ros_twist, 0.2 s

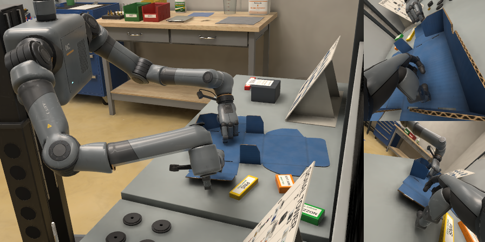R 562 -193 827, 4 35 -94, 12 93 35, 36, tips 17 10 114, 27 82 115, 6 44 75, -13 40 66. L 606 100 800, 1 0 -100, -26 97 0, 15, tips 16 -24 105, 26 -68 107, 6 -44 73, -13 -41 66. Base. Camera 615 -1233 1477, -11 91 -41, 99 10 -5

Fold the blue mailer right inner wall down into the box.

right_twist: {linear: {x: 0.012, y: 0.069, z: -0.028}, angular: {x: 0.00, y: 0.00, z: 0.00}}
right_gripper: {position: 0.036}
right_thumb: {thumb_x: 0.000, thumb_y: 0.000, thumb_z: 0.000}
right_index: {index_x: 0.000, index_y: 0.000, index_z: 0.000}
right_middle: {middle_x: 0.000, middle_y: 0.000, middle_z: 0.000}
right_ring: {ring_x: 0.000, ring_y: 0.000, ring_z: 0.000}
left_twist: {linear: {x: -0.003, y: 0.005, z: 0.000}, angular: {x: 0.00, y: 0.00, z: 0.00}}
left_gripper: {position: 0.018}
left_thumb: {thumb_x: 0.000, thumb_y: 0.000, thumb_z: 0.000}
left_index: {index_x: 0.000, index_y: 0.000, index_z: 0.000}
left_middle: {middle_x: 0.000, middle_y: 0.000, middle_z: 0.000}
left_ring: {ring_x: 0.000, ring_y: 0.000, ring_z: 0.000}
cmd_vel: {linear: {x: 0.000, y: 0.000}, angular: {z: -0.01}}
